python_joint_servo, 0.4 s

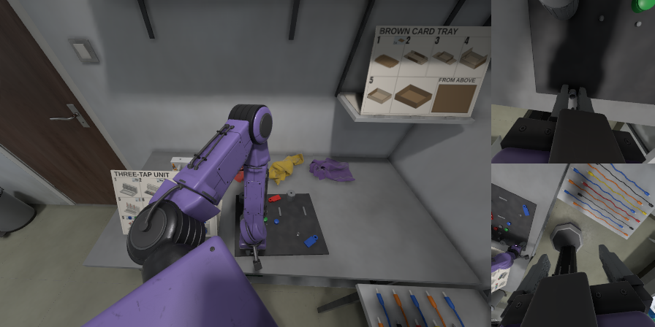R joints 168 33 40 112 -3 -98 75, 392 -161 492, 0 0 -100, 0 -100 0, 94. L joints 110 23 7 130 27 30 -8, 270 250 24, 0 0 -100, 77 -64 0, 20. Torso joints 826. Base. Head 53 45. Camera 99 65 784, 42 56 -71, 80 -60 0
right.servo_j([2.929, 0.581, 0.700, 1.959, -0.059, -1.717, 1.318])
right.gripper.move(0.094)
left.servo_j([1.918, 0.403, 0.122, 2.274, 0.472, 0.519, -0.148])
left.gripper.move(0.020)
torso.move(0.826)
base.move(0.000, 0.000, 0.000)
head.move(0.928, 0.791)

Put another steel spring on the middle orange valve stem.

left.servo_j([1.947, 0.399, 0.113, 2.292, 0.487, 0.509, -0.150])
left.gripper.move(0.008)
